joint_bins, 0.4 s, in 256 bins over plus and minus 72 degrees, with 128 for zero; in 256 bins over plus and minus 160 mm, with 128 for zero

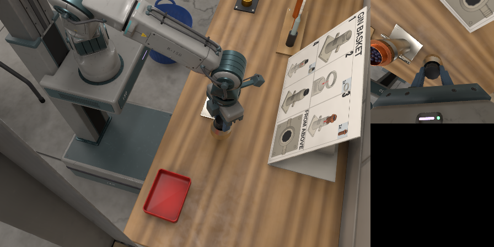R joints 52 32 46 97 -26 62 -42, 545 -164 110, 0 0 -100, 69 -72 0, 36. Torso joints 430. Camera 610 -613 889, -18 46 -87, 95 30 -4

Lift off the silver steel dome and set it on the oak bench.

120 132 116 132 129 118 160 61 128
